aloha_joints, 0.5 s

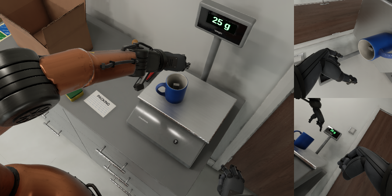R joints 27 49 -28 116 -63 -95 19, 472 -333 1034, 71 41 -58, 61 6 79, 0, tips 18 37 68, 15 40 105, 5 36 63, -8 33 56. L joints -55 62 -52 92 -43 -17 2, 647 -36 1134, 68 35 -64, -45 89 0, 51, tips 13 4 104, 12 -84 105, 6 -36 62, -8 -34 56. Torso joints 229. Camera 174 -274 1705, 44 33 -83, 61 -79 1
[-0.964, 1.083, -0.913, 1.597, -0.757, -0.301, 0.027, 0.64, 0.013, 0.004, 0.104, 0.012, -0.084, 0.105, 0.006, -0.036, 0.062, -0.008, -0.034, 0.056, 0.465, 0.854, -0.494, 2.021, -1.105, -1.653, 0.334, 0.00, 0.018, 0.037, 0.068, 0.015, 0.040, 0.105, 0.005, 0.036, 0.063, -0.008, 0.033, 0.056, 0.229]

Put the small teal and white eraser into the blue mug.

[-1.031, 0.903, -1.047, 1.888, -0.776, -0.457, -0.094, 0.75, 0.013, 0.011, 0.103, 0.012, -0.089, 0.104, 0.005, -0.036, 0.062, -0.008, -0.034, 0.056, 0.465, 0.854, -0.493, 2.021, -1.105, -1.653, 0.334, 0.00, 0.018, 0.037, 0.068, 0.015, 0.040, 0.105, 0.005, 0.036, 0.063, -0.008, 0.033, 0.056, 0.229]
